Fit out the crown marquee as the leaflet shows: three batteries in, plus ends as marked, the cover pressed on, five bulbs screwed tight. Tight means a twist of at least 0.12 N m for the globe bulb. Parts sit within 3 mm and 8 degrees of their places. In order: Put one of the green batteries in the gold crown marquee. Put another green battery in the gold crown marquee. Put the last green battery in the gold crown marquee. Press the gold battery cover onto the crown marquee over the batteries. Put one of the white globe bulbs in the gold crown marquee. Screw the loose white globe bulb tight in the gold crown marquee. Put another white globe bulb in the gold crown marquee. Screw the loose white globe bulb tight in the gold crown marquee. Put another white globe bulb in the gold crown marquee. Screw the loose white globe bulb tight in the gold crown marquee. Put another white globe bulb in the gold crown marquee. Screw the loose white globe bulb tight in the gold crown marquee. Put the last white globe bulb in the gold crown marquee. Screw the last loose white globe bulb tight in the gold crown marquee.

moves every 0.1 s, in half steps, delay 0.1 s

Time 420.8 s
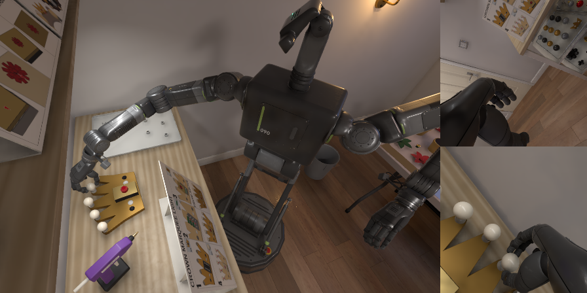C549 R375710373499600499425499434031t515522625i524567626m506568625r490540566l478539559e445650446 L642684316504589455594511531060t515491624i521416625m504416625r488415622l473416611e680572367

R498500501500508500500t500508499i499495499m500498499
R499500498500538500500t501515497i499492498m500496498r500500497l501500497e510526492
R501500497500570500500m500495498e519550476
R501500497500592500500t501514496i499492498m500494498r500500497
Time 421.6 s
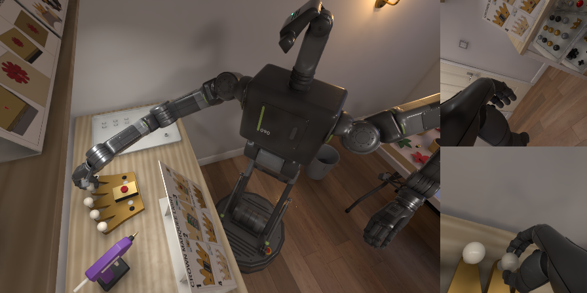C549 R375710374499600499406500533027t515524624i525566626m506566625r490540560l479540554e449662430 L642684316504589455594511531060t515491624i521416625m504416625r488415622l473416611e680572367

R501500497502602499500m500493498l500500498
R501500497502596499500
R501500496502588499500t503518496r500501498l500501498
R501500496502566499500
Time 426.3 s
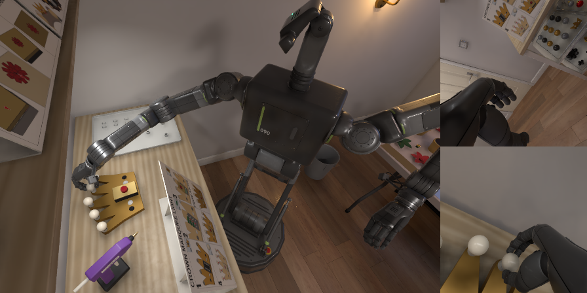C549 R375710374499600499400499494027t515524624i524566626m507567625r490541557l479541552e448659438 L642684316504589455594511531060t515491624i521416625m504416625r488415622l473416611e680572367

R501498497502538499500
R501500497500536500500r499501499
R501500497500536500500
R501498497500536500500
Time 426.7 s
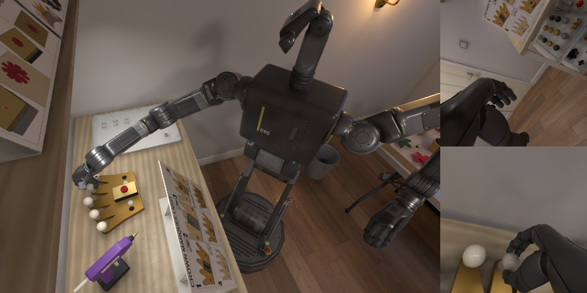C549 R375710374499600499402499521027t514525624i524566625m507567625r490542556l478542551e449662430 L642684316504589455594511531060t515491624i521416625m504416625r488415622l473416611e680572367

R501498497502536499500
R504498499502538499500e499498462
R504500499500538500500
R502500499500538500500t506517496m499491497r500501500
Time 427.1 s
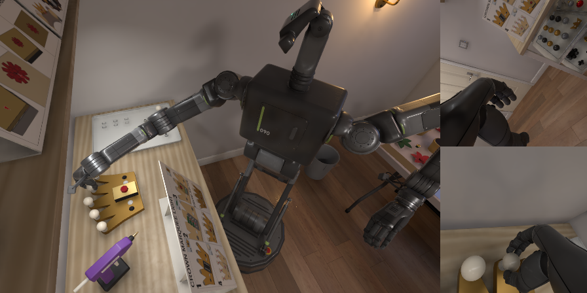C549 R375710374498600500413499549027t512525624i525566625m507568626r490542556l478542551e449662423 L642684316505589455594511531060t515491624i521416625m504416625r488415622l473416611e680572367

R501498497500536500500
R501498497500528500500
R501500497500518500500
R499498498500498500500t508517496
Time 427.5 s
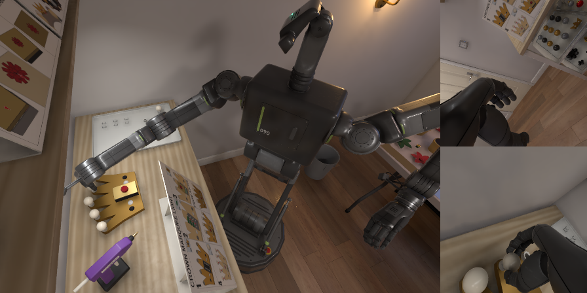C549 R375710374498600500424499565027t511526624i525566625m506568626r490543556l478542551e449661416 L642684316504589455594511531060t515491624i521416625m504416625r488415622l473416611e680572367

hold
hold
Rt509517496
hold
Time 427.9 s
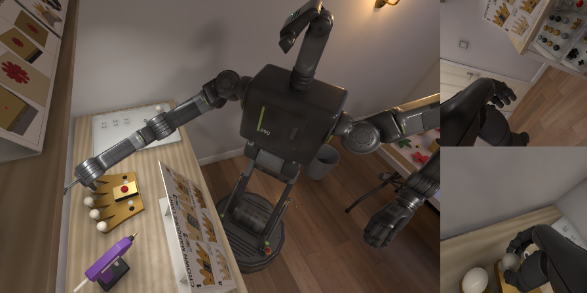C549 R375710374498600500422499562027t513525624i525566625m506568626r490543556l478542551e449661417 L642684316504589455594511531060t515491624i521416625m504416625r488415622l473416611e680572367

hold
R501498497500502500500
R501500497500506500500
R501500496500508500500
R499498498500508500500
Rt510517495i497490497
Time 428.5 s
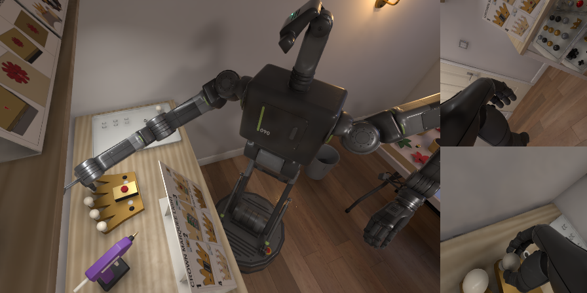C549 R375710374498600500424499566027t513525624i525566625m506568626r490543556l478542551e449661416 L642684316504589455594511531060t515491624i521416625m504416625r488415622l473416611e680572367

hold
hold
Re494492500
R501498497e486482507
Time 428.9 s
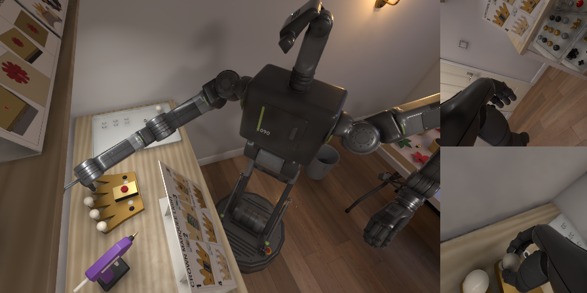C549 R375710374498600500425499566027t516526624i524566625m506568626r490543556l478542551e449661416 L642684316504589455594511531060t515491624i521416625m504416625r488415622l473416611e680572367

Re481472511
Rt505517495m500491496e479468512
Re478466510
Rt504516496e479466508
